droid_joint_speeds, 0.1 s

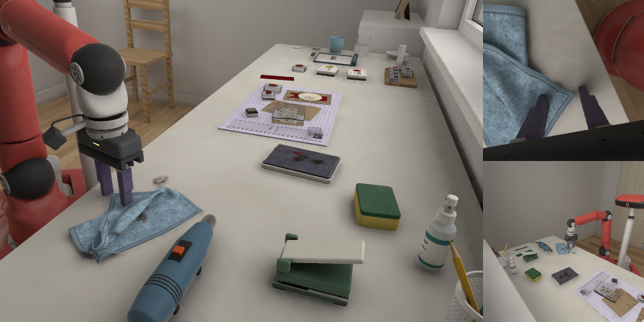R joints -22 0 2 101 0 78 -94, 415 159 753, 0 0 -100, -88 -47 0, 42. Torso joints 194. Camera 1025 84 1134, -78 42 -47, 45 89 3

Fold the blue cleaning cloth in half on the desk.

[0.00, -0.01, 0.00, 0.01, 0.00, -0.02, 0.00, 0.97, 0.000]
